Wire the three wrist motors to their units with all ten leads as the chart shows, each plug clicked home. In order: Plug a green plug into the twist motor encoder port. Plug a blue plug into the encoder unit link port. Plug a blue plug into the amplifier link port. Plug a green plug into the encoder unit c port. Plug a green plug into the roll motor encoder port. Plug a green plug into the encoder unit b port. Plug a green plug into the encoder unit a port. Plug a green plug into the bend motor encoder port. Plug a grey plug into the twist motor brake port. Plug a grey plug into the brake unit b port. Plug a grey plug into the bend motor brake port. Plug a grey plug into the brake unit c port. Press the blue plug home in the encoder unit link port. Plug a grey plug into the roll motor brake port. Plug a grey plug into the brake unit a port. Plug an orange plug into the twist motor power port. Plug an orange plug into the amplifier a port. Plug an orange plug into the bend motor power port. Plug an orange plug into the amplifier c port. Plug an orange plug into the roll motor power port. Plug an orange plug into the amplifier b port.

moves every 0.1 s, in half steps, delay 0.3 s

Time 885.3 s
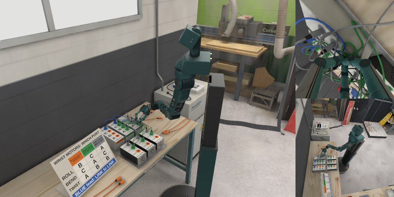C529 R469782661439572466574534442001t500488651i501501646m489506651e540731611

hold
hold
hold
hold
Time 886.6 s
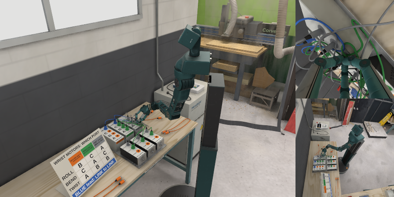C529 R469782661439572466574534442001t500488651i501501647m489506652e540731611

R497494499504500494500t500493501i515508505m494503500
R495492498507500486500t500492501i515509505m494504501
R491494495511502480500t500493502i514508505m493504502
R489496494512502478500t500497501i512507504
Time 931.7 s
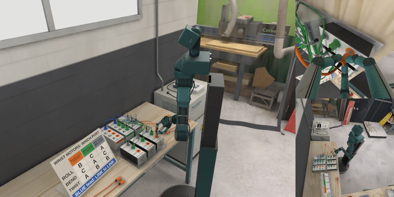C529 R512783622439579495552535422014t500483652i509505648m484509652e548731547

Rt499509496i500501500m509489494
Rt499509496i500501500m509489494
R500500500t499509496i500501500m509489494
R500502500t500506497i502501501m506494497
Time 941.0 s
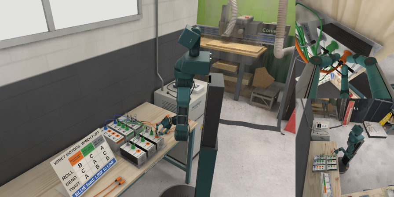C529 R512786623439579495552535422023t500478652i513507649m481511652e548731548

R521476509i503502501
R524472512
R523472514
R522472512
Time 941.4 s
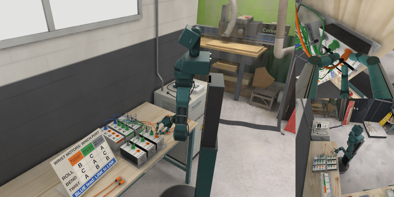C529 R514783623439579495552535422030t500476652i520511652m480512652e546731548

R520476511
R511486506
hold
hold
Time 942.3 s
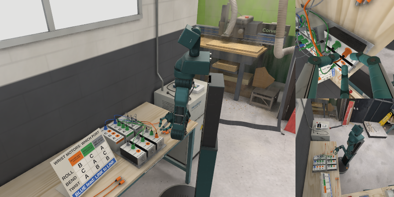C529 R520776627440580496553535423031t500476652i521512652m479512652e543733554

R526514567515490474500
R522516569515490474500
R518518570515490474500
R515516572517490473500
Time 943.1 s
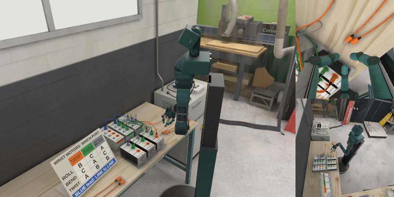C529 R531783653471595507574527438031t500476652i521512652m479512652e551737573

R506508571515492474500
R507508569517492473500
R504510568517492473500
R504510568515492474500
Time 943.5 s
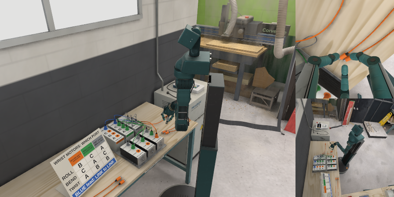C529 R533786669488598516582519446031t500476652i521512652m479512652e552737584

R505510569515494474500
R505508569514494472500
R503508566514492472500
R503506564515492474500
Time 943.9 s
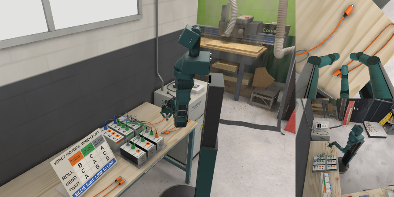C529 R534788684505596527588508453031t500476652i521512652m479512652e551736594

R503506559515492474500
R503504559514490472500
R503502559514490472500
R505500559513492475500
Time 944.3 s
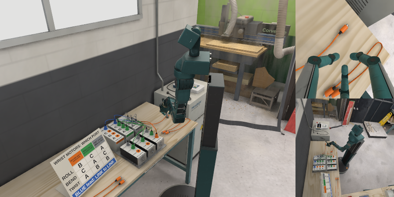C529 R536790699522590538590495458031t500476652i521512652m479512652e549734604

R506498556513492475500
R506498556513490473500
R507498553513490475500
R505498539509492481500
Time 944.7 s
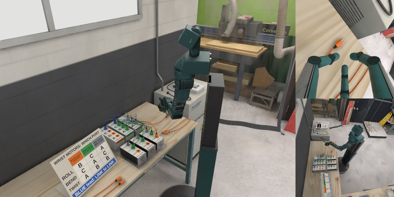C529 R537790712536580548591481462031t500476652i521512652m479512652e545731613

R501500523506494489500
R499500509502496495500
hold
hold
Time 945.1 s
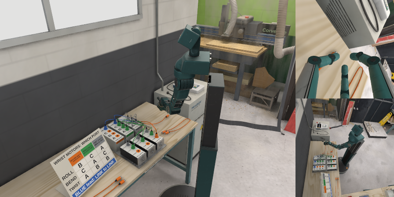C529 R539789723546568557589469466031t500476652i521512652m479512652e542726622

hold
R500500500
hold
R500504500
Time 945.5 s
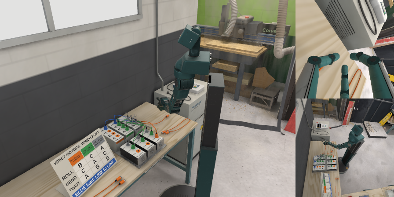C529 R538789724547566559588467467031t500476652i521512652m479512652e542725623

R500518500e500518500
R500534500e499536498
R500546500e500546500
R500548500e498544501
R500546500e500544500
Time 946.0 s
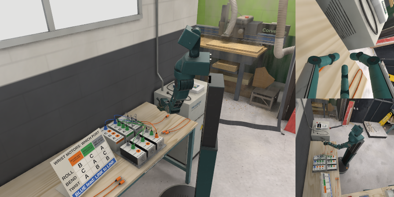C529 R538792724546566559589467467031t500476652i521512652m479512652e542726623

R500534500e500542496
R500516500
hold
hold
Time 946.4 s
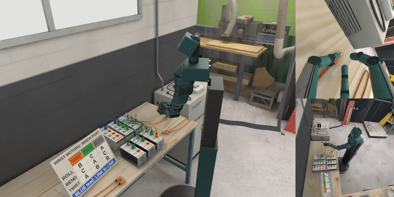C529 R538802724547566559588467467031t500476652i521512652m479512652e542736623

hold
hold
Rt500501500i499499500m501500500
R497504499t500502500i497498499m504498499
R497506499t500501500i499500500m501500500
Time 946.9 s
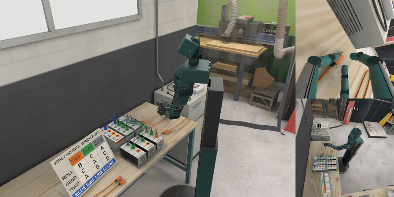C529 R539803724547566559588467467031t500476652i521512652m479512652e542739623

R497508499500498500500t500502499i498499499m503498499
R497510499t500500501i501500501m499501501
R498510501500498500500t500500501
R496508502
R498510501
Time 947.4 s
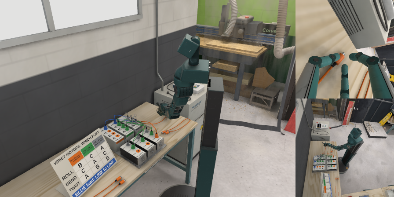C529 R538804724546566559589467468027t500478652i519511652m481511652e542738624

R498510501500498500500
hold
hold
hold
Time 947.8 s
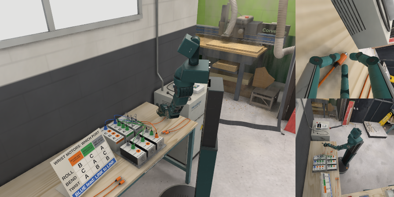C529 R537806724546566560589467468029t500477653i520512653m481511653e541738625

hold
R499502498498500501500
hold
R500504500
hold
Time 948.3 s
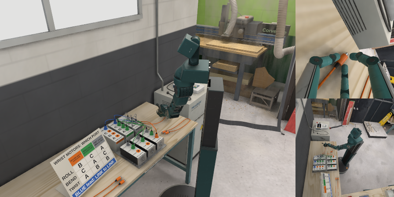C529 R537807724545566560589467469029t500477653i520512653m480511653e541738625

R500504500
hold
hold
hold
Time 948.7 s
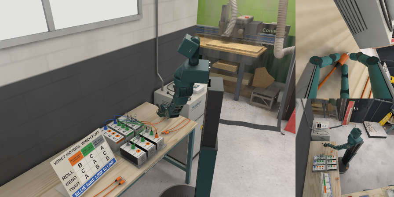C529 R537808724545567559589467469029t500477653i520512653m480511653e541737625

R499500498498500501500
R499502498
hold
R498502501
R498502501
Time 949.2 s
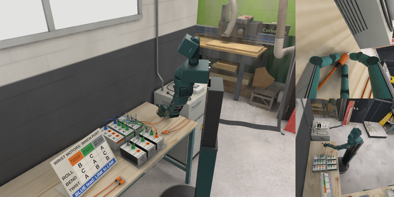C529 R537808724545567559589467470029t500477653i520512653m480511653e541737626

R500502500
R500502500
R500502500
R500502500
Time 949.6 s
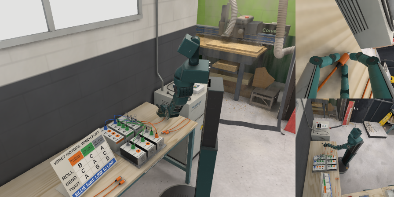C529 R537809724545567559589467470029t500477653i520512653m480511653e541737626

R500504500
R500504500500498500500m499500500
R500500500500500500500
Rm499501500
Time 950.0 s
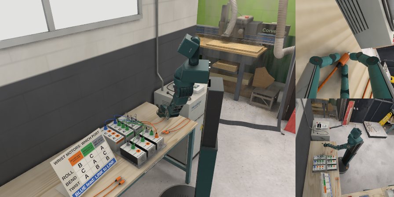C529 R537809724545567559589467470029t500477653i520512653m481511653e541737626

hold
hold
hold
hold
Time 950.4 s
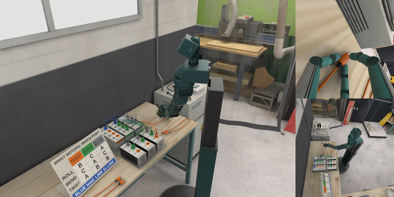C529 R537809724545567559589467470029t500478653i520512653m481511652e541737626

R499502498
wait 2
R500502500t500504500i497498500m501499501
R500504500t500506500i495497500m503498501
Rm504498501
Rt500502499i499499499m501500499
R499502503500498500500t500506497i494497497m506496497
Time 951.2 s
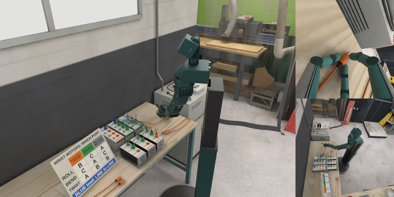C529 R537809724545567559589467470025t500480653i519511653m482511652e541737626

Rt500510495i490494494m511493494
R500502500500500500500t500512494i487493493m514492492
R500500500t500512494i490494494m515491492
Rt500512494
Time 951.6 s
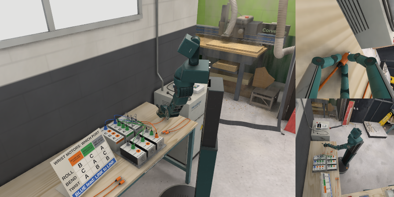C529 R537809724545567559589467470018t500482653i513508651m484509652e541737627

Rm515491491
Ri493496496
hold
hold
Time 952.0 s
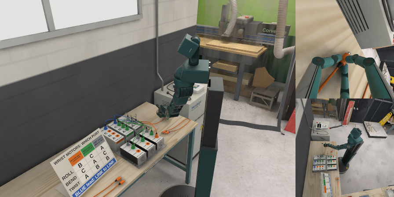C529 R537809724545567559589467470014t500483652i509505648m484509652e541736627

R502496499
R502490499
R500486500t500510495i497498499m513492493
R500484500t500508496i500500501m510493495
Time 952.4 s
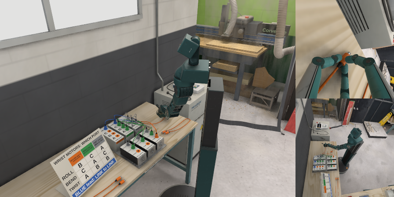C529 R537809724545567559589467470014t500483652i509505648m484509652e541737627

R500484500i501501501m510493494
R501486502t500509496m510492494
R501490502m510492494
R500496500i499500500m510492494
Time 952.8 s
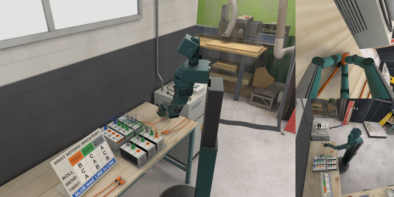C529 R537806724545567559589467470013t500483652i508505648m484509652e541738625

Rm510492494
Rm510492494
Rm510492494
R497490499502502504500m510491494
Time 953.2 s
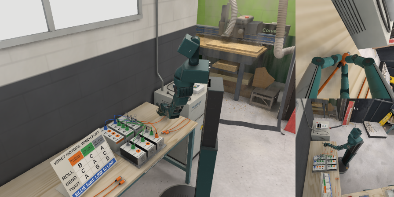C529 R537805724545567559589467470014t500483652i509505649m484509652e542738624

R495478498505502507500m510491494
R493462494506504510500m510491494
R493450488507504512500m510491494
R493442483508504514500t499509496m510491494
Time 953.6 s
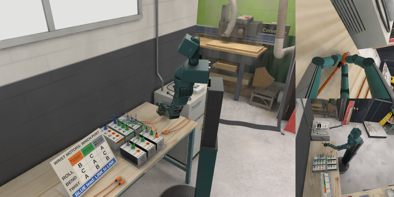C529 R537803724544567559590468469014t500483652i509505649m484509652e542738624

R492442482509504516500t499510496i498500499m511490494
R492442482509504516500t499511495i497499498m512489492
R490446482506502515500t499512494i495498497m513488491
R490448480506502515500t499512494i495498497m514488491
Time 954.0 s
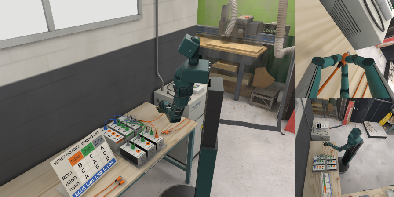C529 R535793721539568562591479465014t500483652i509505649m484509652e544742617

R488446481506502515500t499511495i498499500m512489493
R485446480506500515500t499510495i500501500m511490493
R483448479506500515500t499509496i501501501m510490494
R484448478506500515500t499510495i500501500m511489493
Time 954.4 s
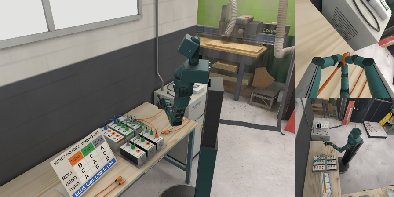C529 R533781717532569565593492463013t500483652i508505648m484509651e545745610

R484448476504498516500t499509496i501501501m510490493
R484450476504498516500t499509496m510489494
R481450475504498516500t499509496m511489494
R480452472504498516500t499508496i502502501m509490494
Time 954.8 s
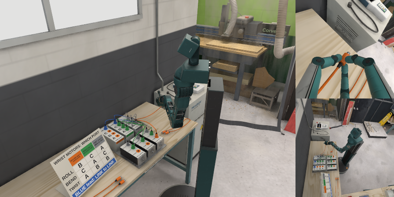C529 R529770713524569568593503463013t500483652i509505649m484509652e546747605

R480452472504496516500t499506498i504503502m507492496
R479452470502496516500i500500499m507494496
R479452470502496516500i499499499m507494496
R477452471502494516500t500507497m507494496
